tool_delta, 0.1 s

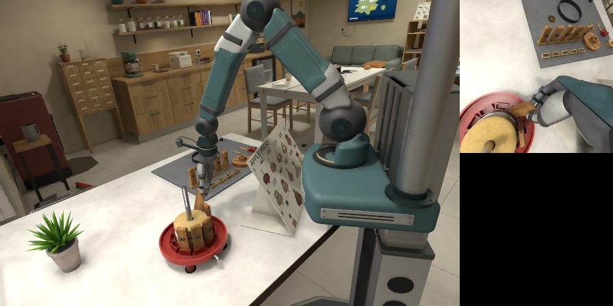R -139 505 798, -16 81 -57, 8 58 81, 8, tips 16 36 124, 24 59 125, 6 59 125. Base. Camera 656, -4 42 91, 100 9 0

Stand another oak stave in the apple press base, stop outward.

R500501506500498500492t501508498i499496499m500496499 B500500500
